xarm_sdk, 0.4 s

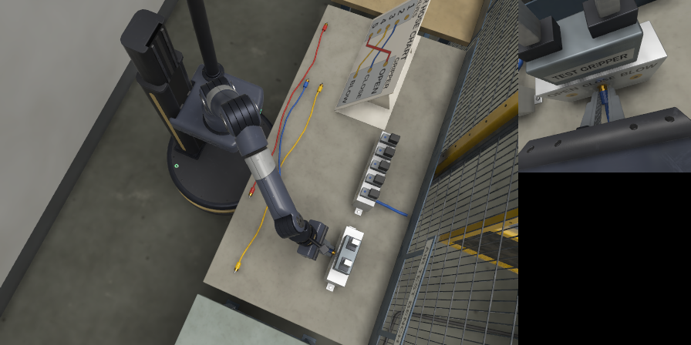R 612 -336 908, 64 2 -77, 1 -100 -1, 14. Base. Camera 501 -540 2292, -14 24 -96, 91 41 -3
arm.set_servo_cartesian([612.4, -336.0, 908.2, -179.4, -39.6, 0.4])
arm.set_gripper_position(104)
base.move(0.0, 0.0, 0.0)

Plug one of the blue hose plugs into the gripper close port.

arm.set_servo_cartesian([615.3, -336.6, 907.5, -179.2, -39.0, 0.4])
arm.set_gripper_position(220)
base.move(-0.3, 0.0, 0.0)
